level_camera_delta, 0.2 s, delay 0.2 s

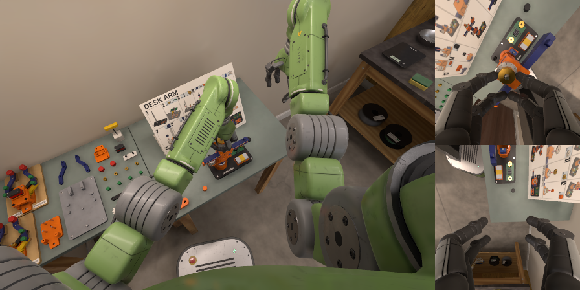R 216 533 518, 1 100 0, -50 0 86, 66, tips 19 -41 146, 18 41 147, -18 41 146, -18 -41 146. L 7 648 368, 0 100 -1, 91 0 -42, 28, tips 19 20 147, 18 -24 147, -18 -7 142, -18 8 142. Base. Camera 871, 0 87 49, 100 0 0

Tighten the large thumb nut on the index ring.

R500500501500500500501t500500500i500500500m500500500r500500500 L516500502500391500507t500504500i500498500m500489503r500510503
